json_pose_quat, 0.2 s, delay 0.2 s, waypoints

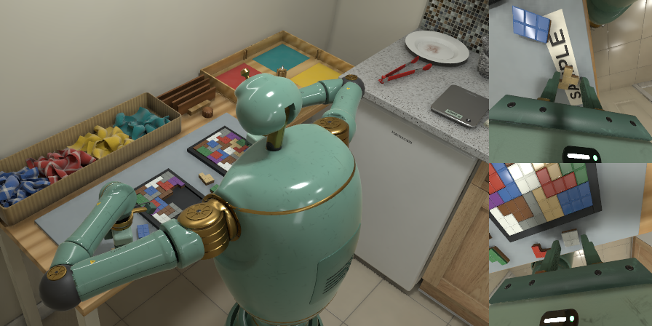R 349 -271 47, -1 0 -100, -9 -100 0, 40. L 355 287 38, 0 0 -100, -87 49 0, 39. Base. Camera -439 812 1215, 46 -59 -67, -73 -67 9
{"right": {"position": [0.349, -0.271, 0.047], "rotation": [0.002, -0.999, 0.043, 0.003], "gripper": 0.040}, "left": {"position": [0.355, 0.287, 0.038], "rotation": [0.000, -0.505, 0.863, -0.001], "gripper": 0.039}, "base": [0.000, 0.000, 0.000]}

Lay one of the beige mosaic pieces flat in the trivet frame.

{"right": {"position": [0.350, -0.271, 0.047]}, "left": {"position": [0.355, 0.287, 0.030], "rotation": [0.002, -0.502, 0.865, 0.000]}}
